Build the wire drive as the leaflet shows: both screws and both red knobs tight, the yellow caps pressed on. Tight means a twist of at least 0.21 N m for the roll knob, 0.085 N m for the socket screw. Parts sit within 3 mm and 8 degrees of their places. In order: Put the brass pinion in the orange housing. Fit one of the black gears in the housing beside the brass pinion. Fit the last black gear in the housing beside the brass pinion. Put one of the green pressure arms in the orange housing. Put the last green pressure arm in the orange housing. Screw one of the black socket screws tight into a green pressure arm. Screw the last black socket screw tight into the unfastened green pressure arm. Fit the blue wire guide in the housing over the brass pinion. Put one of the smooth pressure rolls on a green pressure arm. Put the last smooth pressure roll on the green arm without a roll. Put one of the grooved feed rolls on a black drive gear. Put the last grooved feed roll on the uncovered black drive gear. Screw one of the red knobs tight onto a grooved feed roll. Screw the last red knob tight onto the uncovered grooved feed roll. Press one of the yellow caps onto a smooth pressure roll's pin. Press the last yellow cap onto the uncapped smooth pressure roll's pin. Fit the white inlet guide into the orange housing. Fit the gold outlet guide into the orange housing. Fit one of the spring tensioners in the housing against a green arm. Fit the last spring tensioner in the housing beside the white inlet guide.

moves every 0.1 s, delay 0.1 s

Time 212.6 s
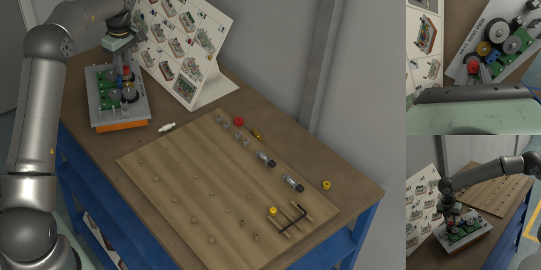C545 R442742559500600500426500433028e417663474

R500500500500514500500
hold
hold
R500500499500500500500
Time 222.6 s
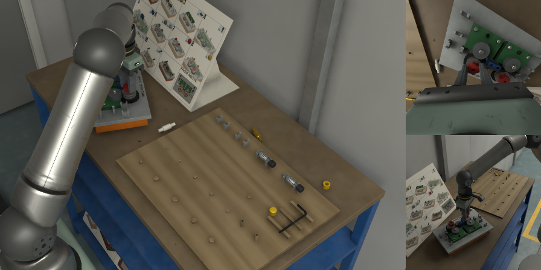C545 R447742537500600500435500576027e450650453

R500501502500559499500
R500501502500555499500
R500501502501535500500
hold
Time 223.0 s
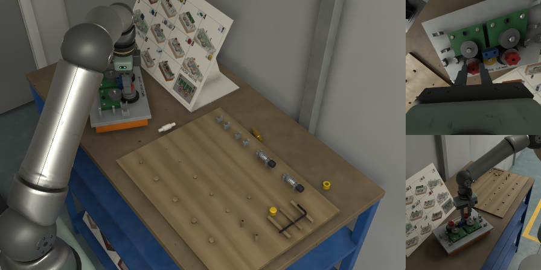C545 R447742537500600500503500600027e445649454

hold
hold
R500501501500525499500
R500501501500550499500
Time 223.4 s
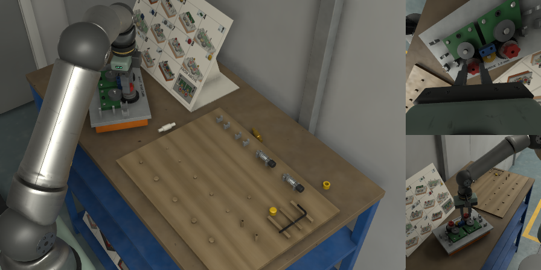C545 R447742537500600500519500598027e443648454

R500501501501559500500
R500501501501560500500
R500501501500560499500
R500501501500560499500
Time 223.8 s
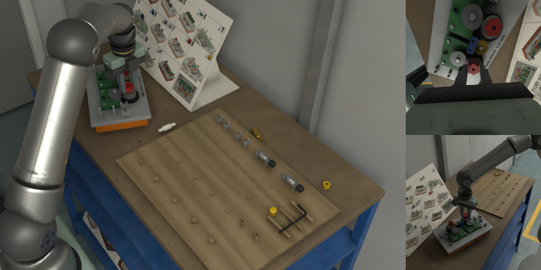C545 R447742537500600500588500548027e437647455

R500501501500560499500
R499501501500559499500
R499501501500559499500
R499501501500559499500
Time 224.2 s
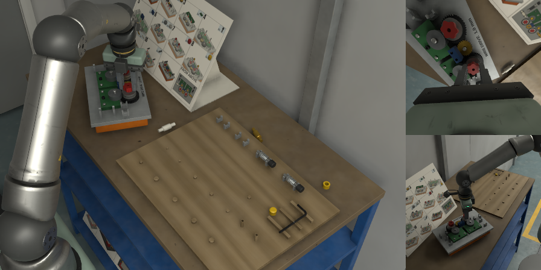C545 R447742537500600500596500471027e432646456

R499501501500559500500
R499501501500559500500
R499501501500559499500
R499500501500559499500
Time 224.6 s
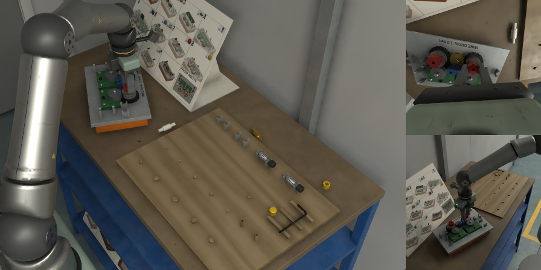C545 R447742537500600500527500404027e424646458

R499500501500559500500
R499500502500559500500
R499500502500560500500
R499500502500559500500
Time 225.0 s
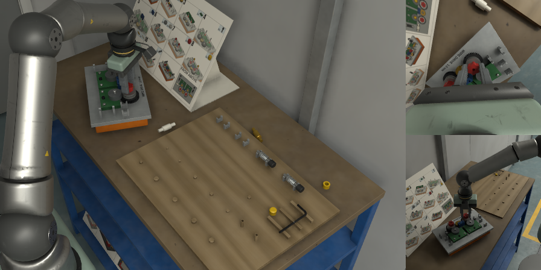C545 R447742537500600500441500419027e417647460

R499500502500559500500
R499500502500555500510
R499500502500534500508
R499501501500512500500
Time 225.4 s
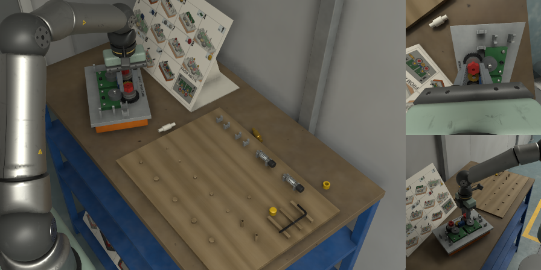C545 R447742537500600500401500488037e412649462

R500500500
R500500500500496500500
R500500500500475500500
R500500500500452500500
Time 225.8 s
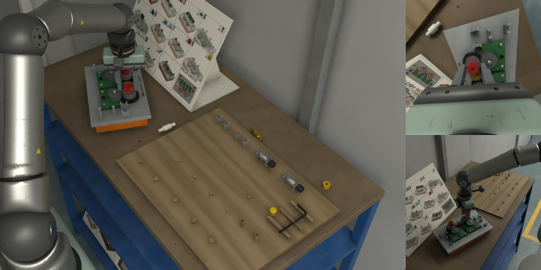C545 R447743537500600500400500491035e412649462

R501499500500443500500
R500500500500441500500
R500500500500441500500
R500500500500441500500
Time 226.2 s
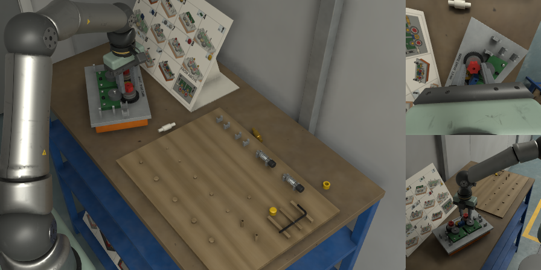C545 R447743537500600500447500415035e420647459

R500500500500441500500
R500500500500441500500
R500500500500441500500
R500500499499441500500
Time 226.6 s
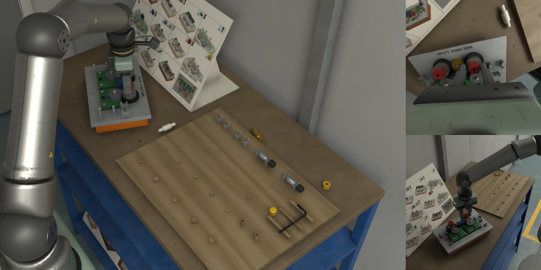C545 R447742537501600500533500406035e426646457

R500500499499442500500
R500500500500441501500
R500500500500441501500
R500500500500441500500e511501498
